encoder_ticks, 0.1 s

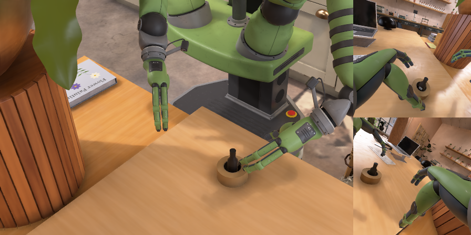R joints -52 51 -18 91 -27 -9 23, 639 279 112, 28 28 -92, 65 65 39, 110, tips 15 -22 143, 23 103 144, 6 103 144. L joints 32 23 -20 95 68 61 -70, 576 538 112, 20 -68 -70, -98 -17 -11, 110, tips 15 22 143, 23 -103 144, 6 -104 144. Torso joints 280. Camera 1281 1023 946, -52 -56 -65, -69 72 -6
1453,2627,1844,3083,1737,1951,2310,110,15,-22,143,23,103,144,6,103,144,2410,2313,1816,3123,2824,2745,1247,110,15,22,143,23,-103,144,6,-104,144,280

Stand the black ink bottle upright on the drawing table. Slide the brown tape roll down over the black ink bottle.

1453,2627,1844,3083,1737,1951,2310,110,15,-21,143,23,103,144,6,103,144,2427,2305,1803,3063,2790,2798,1303,111,15,22,143,23,-103,144,6,-104,144,280
